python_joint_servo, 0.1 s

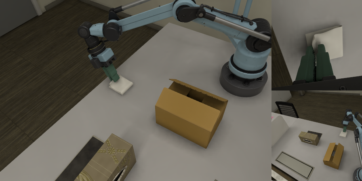R joints 16 68 110 12 112 -61, 479 -93 777, -31 29 -91, -67 61 42, 8. Camera 402 551 1415, 0 -66 -75, -99 11 -10
arm.servo_j([0.277, 1.180, 1.913, 0.213, 1.955, -1.062])
arm.gripper.move(0.008)

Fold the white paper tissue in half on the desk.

arm.servo_j([0.277, 1.181, 1.913, 0.213, 1.956, -1.062])
arm.gripper.move(0.024)
